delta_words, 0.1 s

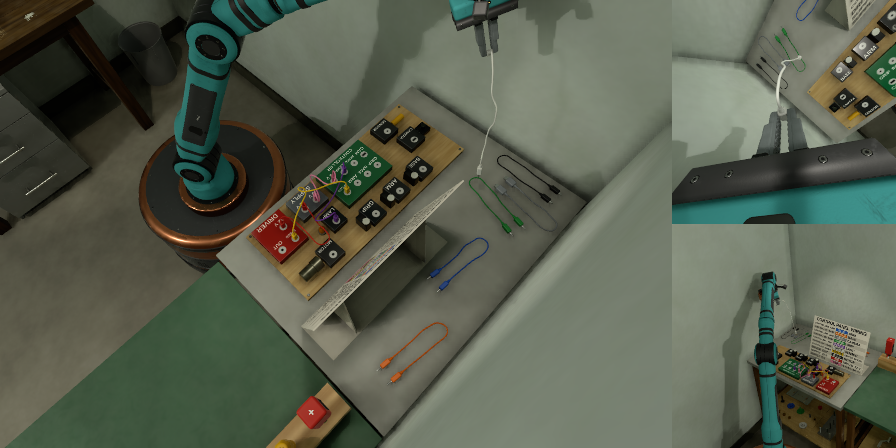R 265 634 688, 32 93 -17, -95 30 -11, 11. Camera 1019, -6 90 43, 100 7 0

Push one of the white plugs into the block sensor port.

R left 7 down 1 away 10 tipnear 3 ccw 9 tipleft 5 close 11
